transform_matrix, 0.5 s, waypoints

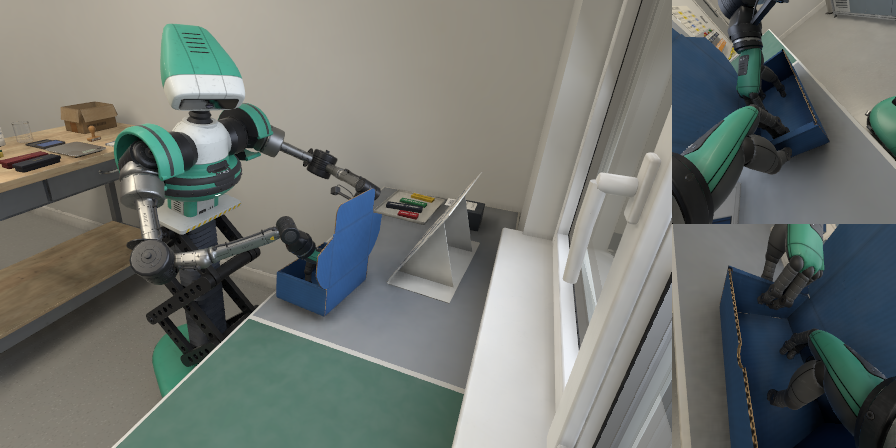R 529 -63 29, 1 -1 -100, 64 76 0, 60, tips 15 9 124, 24 85 126, 6 85 125, -10 40 66, -22 39 60. L 516 71 54, -7 -9 -99, -9 99 -9, 4, tips 13 -40 122, 23 -57 125, 7 -59 124, -10 -44 56, -22 -42 51. Base. Camera 1021 -937 710, -42 80 -44, 88 48 3
right matrix: -0.765 0.644 0.011 0.529 0.644 0.765 -0.011 -0.063 -0.016 -0.001 -1.000 0.029; gripper: 0.060; thumb: 0.015 0.009 0.124; index: 0.024 0.085 0.126; middle: 0.006 0.085 0.125; ring: -0.010 0.040 0.066; little: -0.022 0.039 0.060
left matrix: -0.994 -0.086 -0.075 0.516 -0.078 0.992 -0.094 0.071 0.082 -0.088 -0.993 0.054; gripper: 0.004; thumb: 0.013 -0.040 0.122; index: 0.023 -0.057 0.125; middle: 0.007 -0.059 0.124; ring: -0.010 -0.044 0.056; little: -0.022 -0.042 0.051
base: 0.000 0.000 0.000

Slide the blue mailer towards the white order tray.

right matrix: -0.765 0.644 0.011 0.530 0.644 0.765 -0.012 -0.062 -0.016 -0.003 -1.000 0.028; index: 0.023 0.085 0.126
left matrix: -0.992 -0.097 -0.085 0.517 -0.088 0.991 -0.096 0.074 0.093 -0.088 -0.992 0.051; gripper: 0.000; thumb: 0.019 -0.063 0.111; index: 0.021 -0.044 0.119; middle: 0.006 -0.047 0.118; ring: -0.010 -0.043 0.057; little: -0.021 -0.042 0.051
base: -0.012 0.123 0.000
